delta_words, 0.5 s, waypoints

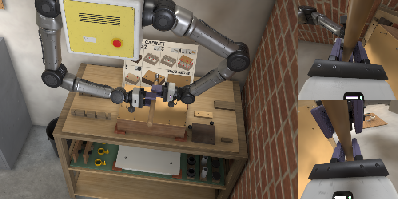R 85 1145 1147, -99 0 12, 0 -100 0, 23. L 82 1145 1083, 99 0 -12, 0 100 0, 38. Base. Camera 1416, 4 73 69, 100 -5 0

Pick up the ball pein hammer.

R up 1 tipaway 0 close 23 L right 12 near 1 tipaway 0 close 38 B500500500
